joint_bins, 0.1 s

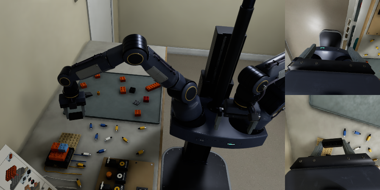R joints 46 28 -42 77 17 63 72, 182 -688 104, -1 0 -100, -35 94 0, 63. L joints -42 20 10 100 -16 77 58, 308 -21 264, 0 0 -100, 0 -100 0, 110. Torso joints 480. Base. Camera 945 -304 906, -77 -7 -64, -12 99 4

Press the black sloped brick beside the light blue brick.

123 131 126 123 130 130 145 123 128 128 128 128 128 128 128 255 128 128 128 128
